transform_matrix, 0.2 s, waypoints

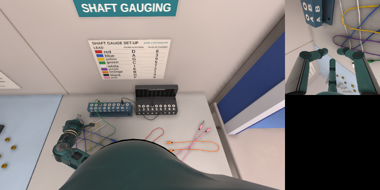R 471 312 983, 59 25 -77, -76 50 -42, 30, tips 0 -23 153, 20 12 152, -20 12 153. Base. Camera 100 -14 1728, 55 -11 -83, -20 -98 0
matrix: -0.285 -0.756 0.589 0.471 -0.829 0.503 0.245 0.312 -0.482 -0.419 -0.770 0.983; gripper: 0.030; thumb: 0.000 -0.023 0.153; index: 0.020 0.012 0.152; middle: -0.020 0.012 0.153
base: 0.000 0.000 0.000

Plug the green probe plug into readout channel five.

matrix: -0.126 -0.779 0.614 0.452 -0.884 0.369 0.286 0.319 -0.450 -0.507 -0.735 0.975; thumb: 0.000 -0.024 0.153; middle: -0.020 0.011 0.153
